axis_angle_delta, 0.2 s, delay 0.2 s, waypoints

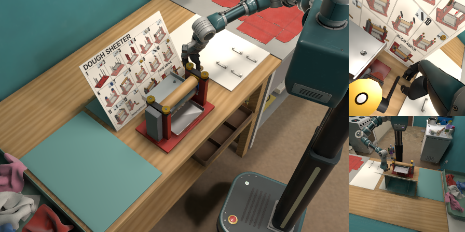R 477 -154 75, -39 12 -92, 88 -25 -40, 17, tips 16 30 124, 24 62 125, 6 62 125, -10 43 55, -22 42 51. Base. Camera 90 884 1220, 25 -55 -80, -91 -42 0

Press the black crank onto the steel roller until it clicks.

position: 0.1 0.3 0.0; rotation: 0.19 -0.22 -0.96 0.5; gripper: 0.3; thumb: 0.2 2.3 -0.9; index: -0.2 -1.2 -0.5; middle: -0.1 -1.1 -0.4; ring: 0.0 -0.1 0.1; little: 0.0 0.0 0.0
base: 0.0 0.0 0.0
